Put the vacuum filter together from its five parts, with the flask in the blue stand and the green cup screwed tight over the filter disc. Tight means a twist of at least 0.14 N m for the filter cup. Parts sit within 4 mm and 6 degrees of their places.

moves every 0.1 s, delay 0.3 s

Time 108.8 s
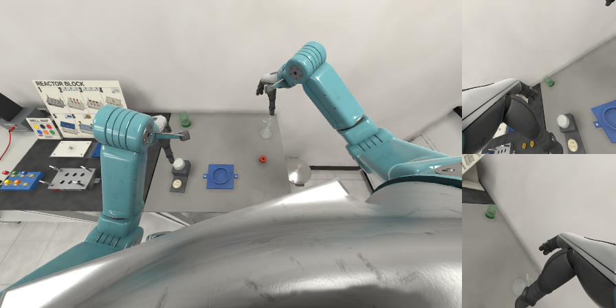C559 R532599368500600500469500595096t515488623i521606624m504606625e591581302 L452598318500600500531500405096t515512623i521394624m504394625e434601250 E482559

hold
B500502496
B501506485
B503512470
B504518456
B505523445
B505526437
B506528431
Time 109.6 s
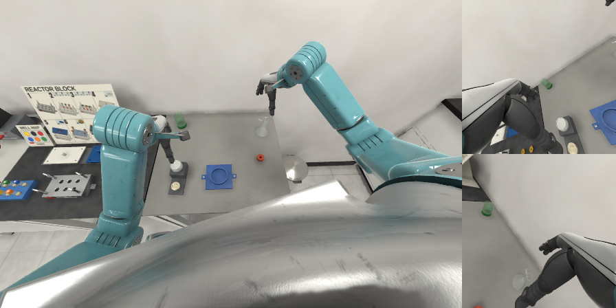C559 R532599368500600500469500595096t515488623i521606624m504606625e590581302 L451598318500600500531500405096t515512623i521394624m504394625e434601250 E482559

B507529429
B507528431
B506526437
B505522445
B504518456
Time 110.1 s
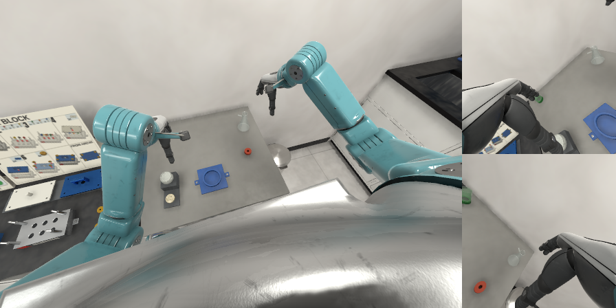C559 R532598368500600500469500595096t515488623i521606624m504606625e591582302 L452598318500600500531500405096t515512623i521394624m504394625e434601251 E482559

B502512469
B501506484
hold
hold
hold
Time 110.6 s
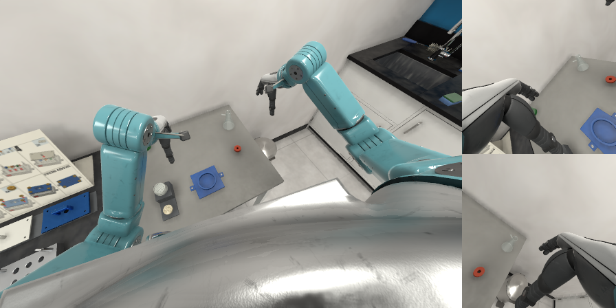C559 R532598368500600500469500595096t515488623i521606624m504606625e591582302 L452598318500600500531500405096t515512623i521394624m504394625e434601251 E482559

hold
hold
R500501500 L500501500
R500506500e500506500 L500506500e504506499
R500512500e499513500 L500512500e506514499
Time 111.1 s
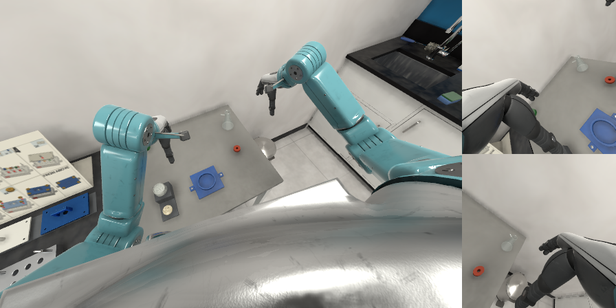C559 R532599368500600500469500595096t515488623i521606624m504606625e591581302 L452598318500600500531500405096t515512623i521394624m504394625e434601251 E482559

R500518500e499520501 L500517500e506520500
R500522500e499523500 L500521501e506523500
R500526500e500525499 L500526501e505525497
R500527500e500524499 L500527500e504525496
R500524500e500523500 L500524499e504524498
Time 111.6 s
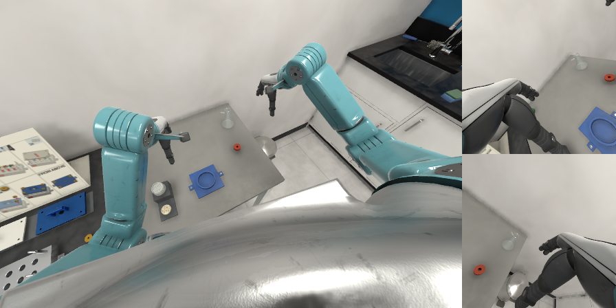C559 R532599367500600500469500595096t515488623i521606624m504606625e591582301 L452598317500600500531500405096t515512623i521394624m504394625e437602249 E482559

R500521500e500522501 L500522500e504523500
R500521501e500522502 L500521500e503522501
R500522501e500522502 L500521500e503522501
R500521500e500522501 L500522500e503522501
R500521500e500522501 L500522500e503522501
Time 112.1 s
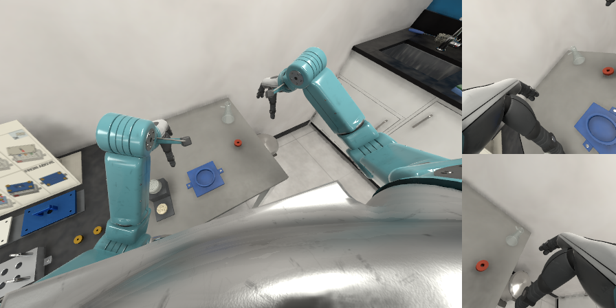C559 R533601365500600500469500595096t515488623i521606624m504606625e591583300 L452600316500600500531500405096t515512623i521394624m504394625e439603246 E482559

R500521500e500522502 L500521500e504522501
R500521500e500522502 L500520500e504522502
R500521500e500522502 L500521500e503522502
R500521500e500522502 L500521500e503522502
R500521500e500522502 L500521500e504522501
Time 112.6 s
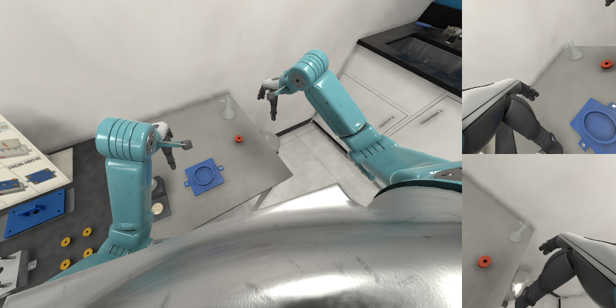C559 R534601363500600500469500595096t515488623i521606624m504606625e592584298 L453600314500600500531500405096t515512623i521394624m504394625e442604244 E482559

R500520500e500522502 L500521500e505522501
R500518500e500521503 L500519500e506522502
R500515500e500520504 L500515500e506520506
R500509500e500514504 L500509500e506514506
Re500506502 Le506506503
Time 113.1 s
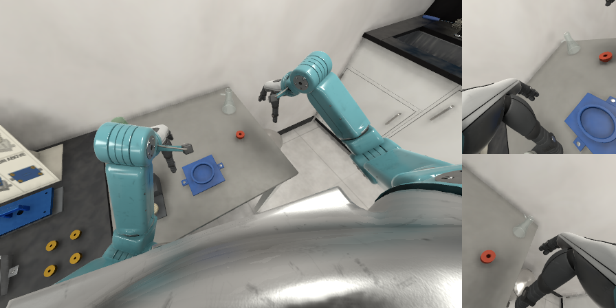C559 R535600360500600500469500595096t515488623i521606624m504606625e593584296 L454599311500600500531500405096t515512623i521394624m504394625e445604242 E482559

hold
R500500499
hold
L500501500
E503500
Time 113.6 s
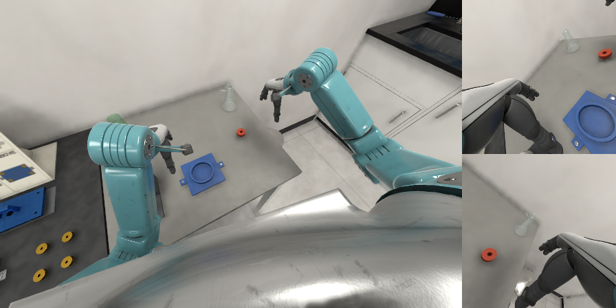C559 R535598359500600500469500595096t515488623i521606624m504606625e594584296 L454597310500600500531500405096t515512623i521394624m504394625e447604242 E482559

E521500
E551500
E580500
E595500
E588500
E560500
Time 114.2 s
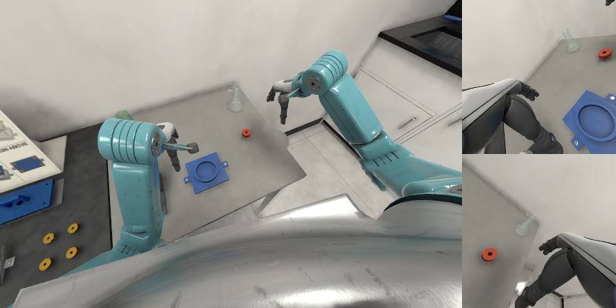C559 R551598354500600500481500598096t515488623i521606624m504606625e601584284 L464598315500600500519500402096t515512623i521394624m504394625e449604249 E489559

hold
hold
hold
hold
hold
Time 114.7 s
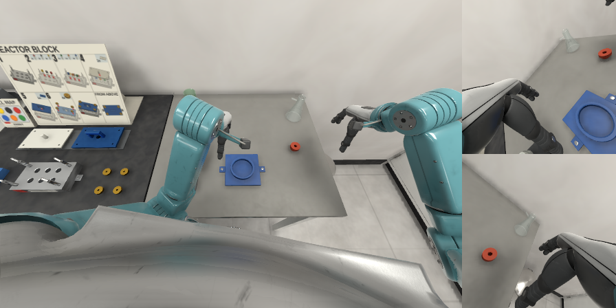C559 R590598328500600500517500599096t515488623i521606624m504606625e612584245 L496598322500600500483500401096t515512623i521394624m504394625e458604266 E510559

hold
R496496517t500501500i500499500m500498500 L488498501500508500500t500499500i500501500m500502500e480501509
R492492536t500507501i500493501m500493500 L475496502500517500500t500496501i500505501m500505500e459500518
R487489550500501500500t500511501i500488501m500488500 L463495504500525500500t500496501i500506501m500505500e442497522
R485488555t500515501i500486501m500488500 L457494503500529500500t500493501i500507501m500505500e430492520
R485486556t500512500i500489500m500488500 L453492501500529500500i500504500m500505500e423485514
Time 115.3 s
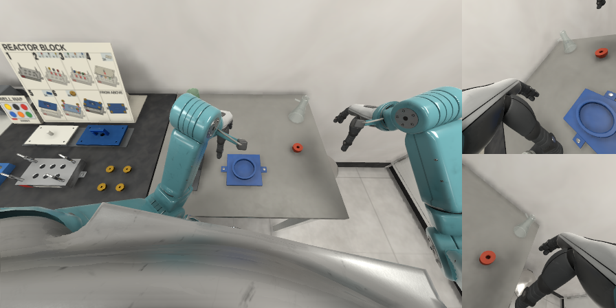C559 R589597335500600500518500598096t515491624i521602625m504603625e609583252 L491597323500600500471500404096t515510623i521397625m504396625e449604270 E511559

R484485556501501500500t500509501i500495500m500497500 L451490500499526500500t500495501i500502500m500501500e421477507
R484486556t500501500i500500499m500499500 L449489499499520499500t500487501i500508501m500504500e422470499
R485489556501501499500t500505500i500498500m500498500 L450489499499515499500t500498500i500502500m500501500e427466491
R487498550501501499500t501518499i500489500m500493500 L459491499500510500500t500494500i500505500m500504500e444470487
R489507541t500499500i500499500m500498500 L471494500500507500500t500506499i500496499m500501500e466480488
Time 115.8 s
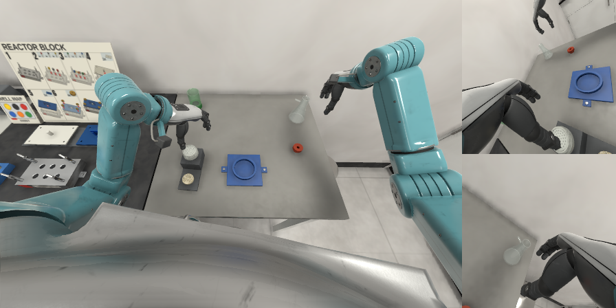C559 R581590364499600499519501598067t515507625i521588625m504590625e595572278 L467593323500600500430500428081t515500625i521405626m504402625e410595275 E511559

R494518524t500494500m500499500 L485497500m500499500
R498522509m500501500 L495499501m500499500
R501518501 Li500498500
R501509500
R500504500
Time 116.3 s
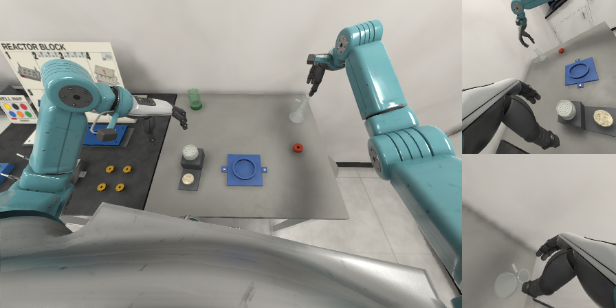C559 R576594381500600499520501598063t515508625i521586625m504586625e583563288 L454590323500600500423500437083t515502625i521404625m504404625e394586271 E511559

hold
hold
hold
R500511498t500504500i500494500m500494500
R499522497t500510500i500488500m500489500
R500524498t500511500i500487500m500488500
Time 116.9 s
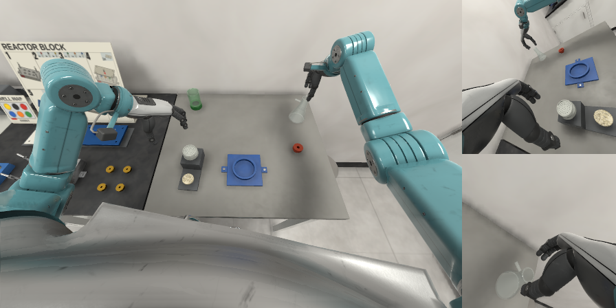C559 R576597381500600500520500598065t515507625i521587625m504587625e583565288 L454590323500600500423500436084t515502624i521403625m504404625e394586271 E511559

R500519499t500510500i500488500m500488500
R500511500t500510500i500488500m500488500
R500505500t500510500i500490500m500489500
Rt500511500i500495500m500494500
Rt500503499m500499499
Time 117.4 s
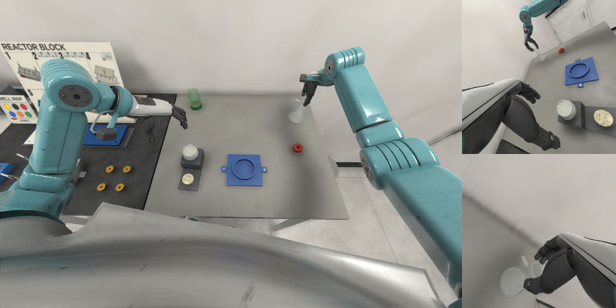C559 R576606381500600500520500598037t515519625i521571625m504571626e582569286 L454590323500600500423500436084t515502624i521403625m504404625e394586271 E511559

Rt501509497i500495498m500497498
Rt501516495i499490497m500495497
Rt501518495i499489497m500494498
Rt501519495i499488497m500493498
R500497500t501518495
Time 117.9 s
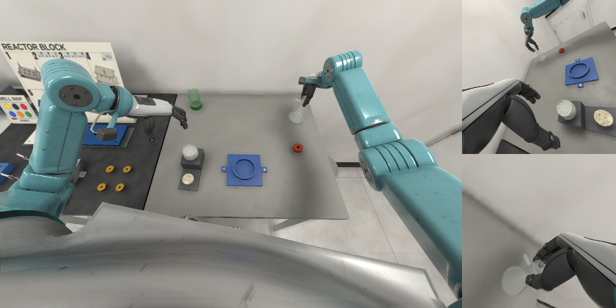C559 R576607381500600500520500598026t516524624i521565625m504566625e582569286 L454590323500600500423500436084t515502624i521403625m504404625e394586271 E511559

R498484498i500488496
R494470493
R480471479
R465481464
R457489456
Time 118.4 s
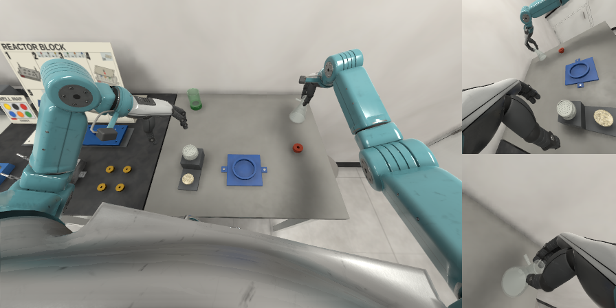C559 R575602380500600500520500598025t515525624i521564625m503565625e583568285 L454590323500600500423500436084t515502624i521403625m504404625e394586271 E511559

R455492454
R455494454
R456495454e491516491
R456495454e496508495
R456496454e499501499
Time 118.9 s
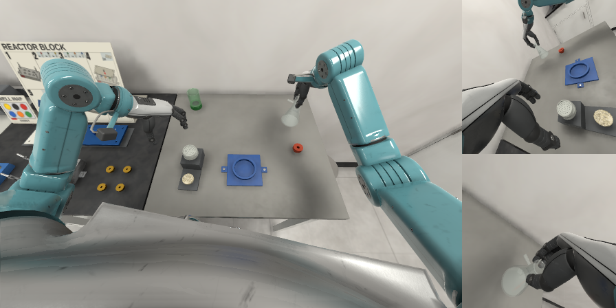C559 R556594360501600501520499598024t515525624i522564625m503565625e583580278 L454590323500600500423500436084t515502624i521403625m504404625e394586271 E511559

R455496454e497496504
R454496455e496490511
R453494455499500501500e501472521
R456496454e505452531
R463504458e498453529
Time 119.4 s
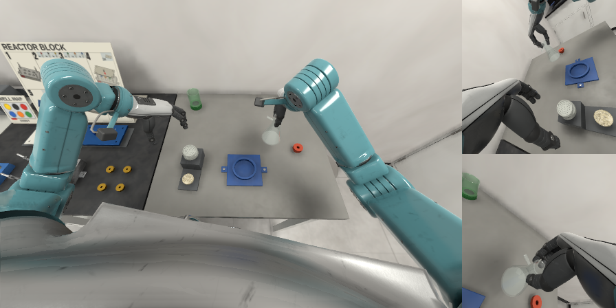C559 R533591335500600501520499598024t515525624i522564625m503565625e581580278 L454590323500600500423500436084t515502624i521403625m504404625e394586271 E511559

R470514465e489468520
R481521479e492483510
R492523492499500500500e499491504
R499517499e502494502
R500508501e502494502
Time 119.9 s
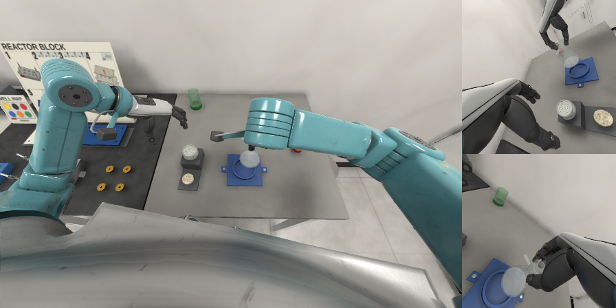C559 R513594314500600501520499598024t515525624i522564625m503565625e579562290 L454590323500600500423500436084t515502624i521403625m504404625e394586271 E511559

hold
hold
hold
R500500500
R500502499
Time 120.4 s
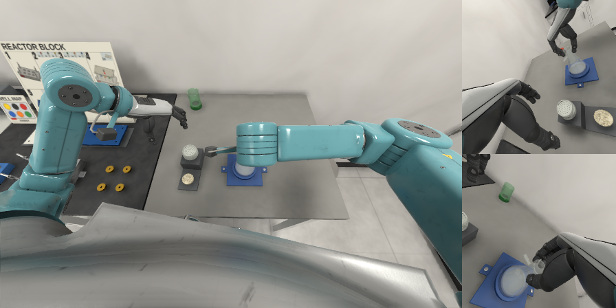C559 R513600313500600500521500598024t515525624i522564625m503565625e580560290 L454590323500600500423500436084t515502624i521403625m504404625e394586271 E511559

R500504498e501496501
R500505499e501493502
R500505500e501493502
R500505501e500496501
R500505501
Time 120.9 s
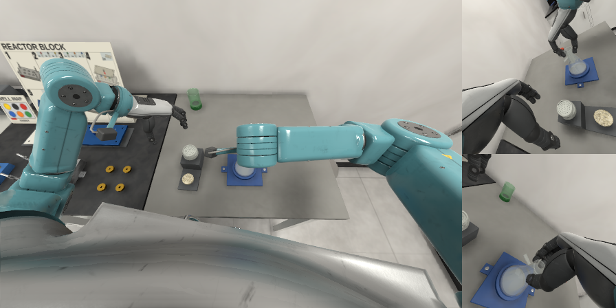C559 R512601313500600500520500598024t515525624i522564625m503565625e580559291 L454590323500600500423500436084t515502624i521403625m504404625e394586271 E511559

R499505501
R499506501
R499504501
hold
R500501500
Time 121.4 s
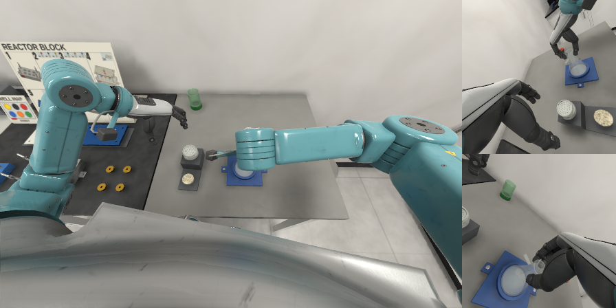C559 R512604313500600500521500598024t515525624i522564625m503565625e580559291 L454590323500600500423500436084t515502624i521403625m504404625e394586271 E511559

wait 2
R500501500500499500500t501509498i499494498m501496499
R500501500500498500500t500501500i500500501m500500501
R500500500499497500500t500499500i500501500m500501500
R500500500499497500500t500499500i500501500m500502500
R500498500500498500500t500498499i500502499m500502499
R500494500t500498500i500503500m500503500
